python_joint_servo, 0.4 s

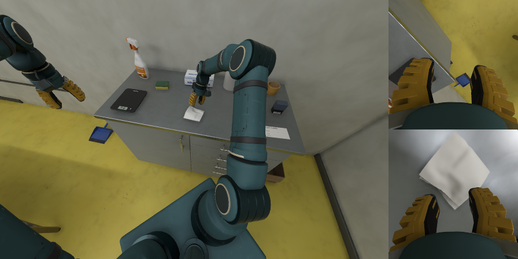R joints 24 38 2 81 -6 62 -21, 569 -372 72, -6 29 -96, -3 96 29, 43. L joints -20 34 -12 69 -13 82 12, 614 142 297, 0 0 -100, 0 100 0, 51. Torso joints 118. Camera 72 -39 607, 50 -32 -80, -54 -84 0
right.servo_j([0.420, 0.672, 0.035, 1.421, -0.112, 1.090, -0.362])
right.gripper.move(0.043)
left.servo_j([-0.353, 0.592, -0.208, 1.198, -0.227, 1.427, 0.215])
left.gripper.move(0.051)
torso.move(0.118)

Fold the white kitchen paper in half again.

right.servo_j([0.235, 0.589, -0.156, 1.588, -0.135, 0.891, 0.224])
right.gripper.move(0.053)
left.gripper.move(0.049)
